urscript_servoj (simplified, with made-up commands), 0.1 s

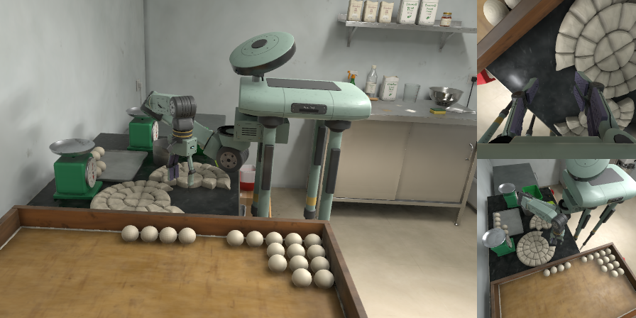R joints 15 115 -57 124 -51 101 63, 392 259 146, 1 -1 -100, 83 -55 1, 64. Torso joints 618. Base. Camera 216 1521 717, -1 -93 -36, -100 -1 6
servoj([0.2694, 2.0037, -0.9893, 2.1661, -0.8837, 1.7600, 1.1065])
rq_move(119)
set_torso([0.618])
set_base([0.000, 0.000, 0.0000])

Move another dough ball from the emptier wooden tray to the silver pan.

servoj([0.0627, 2.0264, -1.0312, 2.1252, -0.9002, 1.7336, 1.0173])
